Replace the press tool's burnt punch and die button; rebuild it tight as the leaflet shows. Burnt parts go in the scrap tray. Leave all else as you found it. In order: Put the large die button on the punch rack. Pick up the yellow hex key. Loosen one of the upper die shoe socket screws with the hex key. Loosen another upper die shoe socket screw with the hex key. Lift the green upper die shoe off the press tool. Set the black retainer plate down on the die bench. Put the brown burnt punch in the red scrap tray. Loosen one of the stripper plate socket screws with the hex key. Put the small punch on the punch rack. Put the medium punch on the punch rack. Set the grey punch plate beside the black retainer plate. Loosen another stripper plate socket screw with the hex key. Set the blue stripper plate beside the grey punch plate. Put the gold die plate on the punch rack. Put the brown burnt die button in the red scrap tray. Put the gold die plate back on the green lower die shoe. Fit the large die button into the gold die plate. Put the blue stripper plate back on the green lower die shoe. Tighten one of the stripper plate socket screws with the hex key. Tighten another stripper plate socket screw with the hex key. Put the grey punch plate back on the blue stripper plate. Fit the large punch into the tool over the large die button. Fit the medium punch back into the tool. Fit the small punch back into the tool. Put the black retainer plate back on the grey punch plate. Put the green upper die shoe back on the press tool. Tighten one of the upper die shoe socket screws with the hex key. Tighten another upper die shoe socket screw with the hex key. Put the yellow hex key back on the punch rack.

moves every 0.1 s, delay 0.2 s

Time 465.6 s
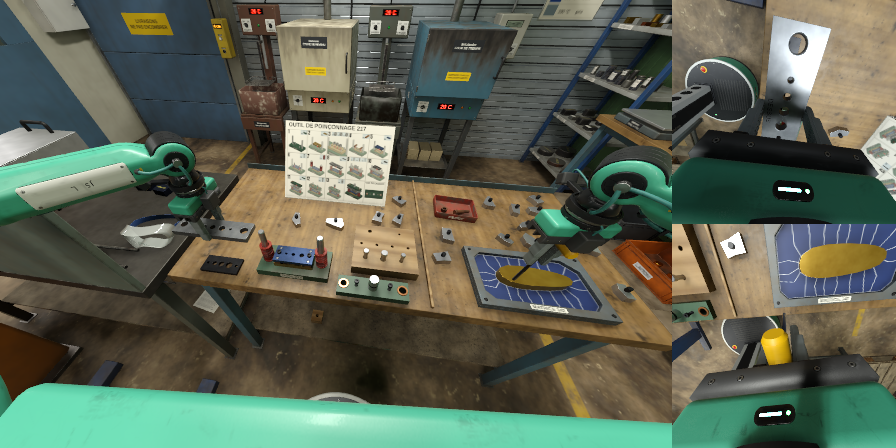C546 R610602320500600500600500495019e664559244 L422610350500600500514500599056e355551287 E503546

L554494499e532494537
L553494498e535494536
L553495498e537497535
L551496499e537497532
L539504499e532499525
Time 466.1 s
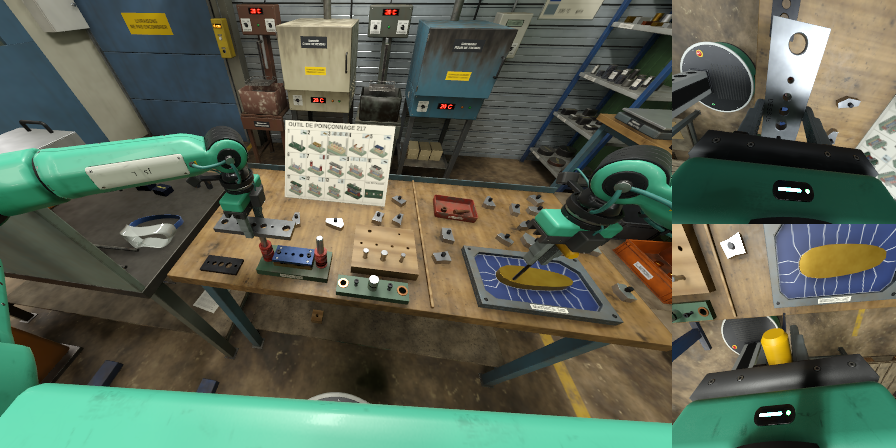C546 R610602319500600500600500495019e664559244 L450609350500600499514501599056e370548305 E503546

L526510499
L511507499
hold
hold
hold
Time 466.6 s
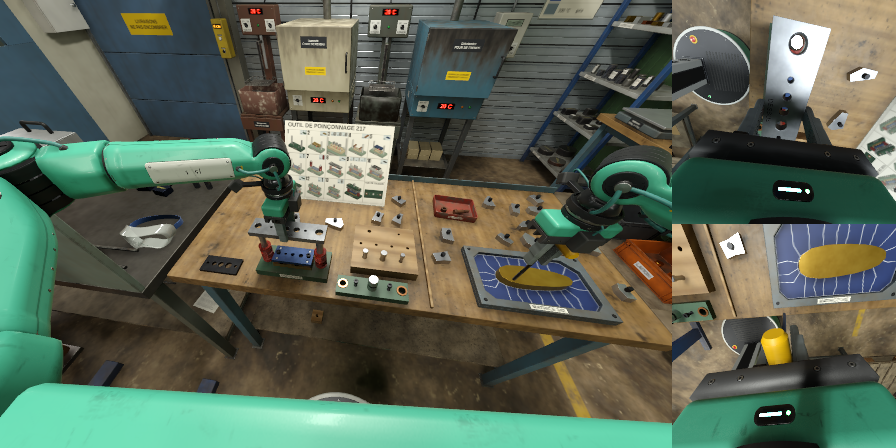C546 R610603319499600500600501495019e663559244 L468613351500600500514500599056e383549317 E503546

hold
hold
hold
L499496498
hold
hold
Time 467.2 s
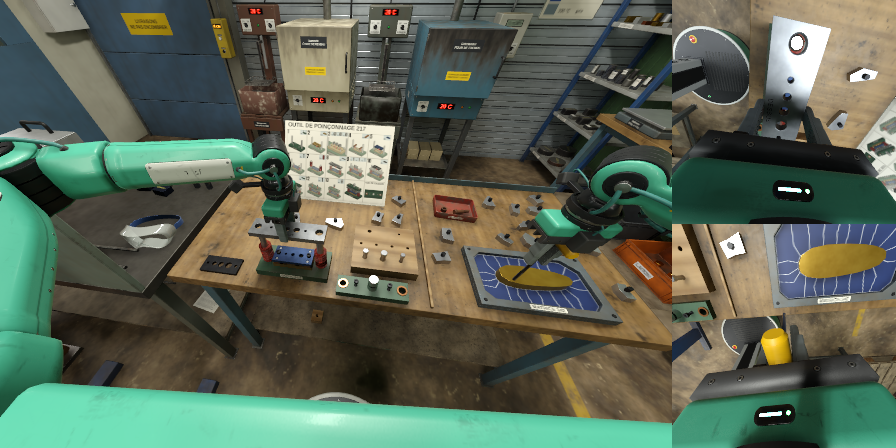C546 R610603319499600500600501495019e664559244 L468613351500600500514500599056e383549317 E503546

hold
L500499499
L500503500
L500505499
L500505499
hold
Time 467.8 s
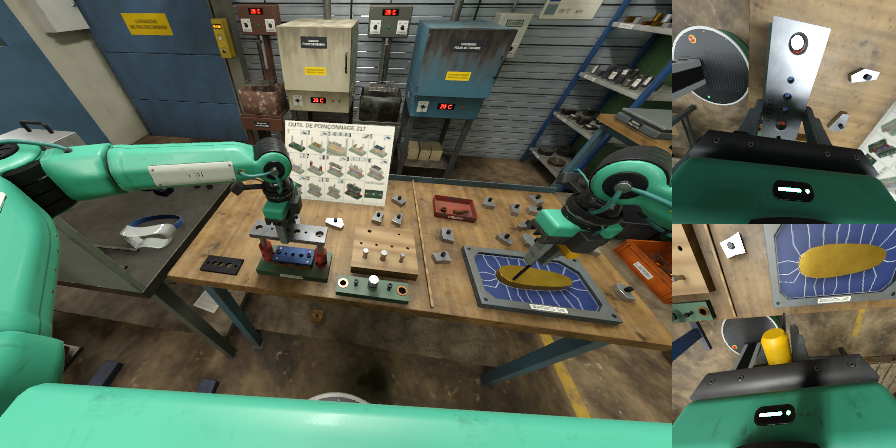C546 R610603319499600500600501495019e664559244 L468615351500600500514500599056e383550317 E503546

L500499498
hold
hold
L501507498
L501518498
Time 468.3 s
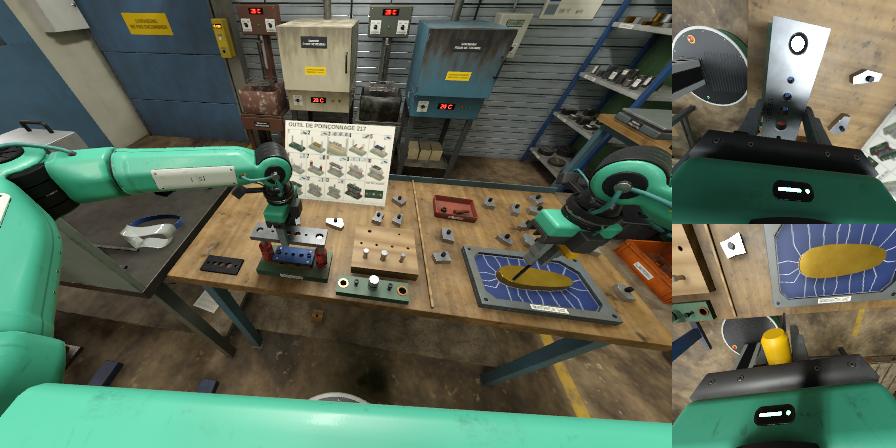C546 R610603319500600500600500495019e664559244 L468617351500600500514500599056e383551317 E503546

L501525498
L501522498
L501515498
L501506498
L501500498
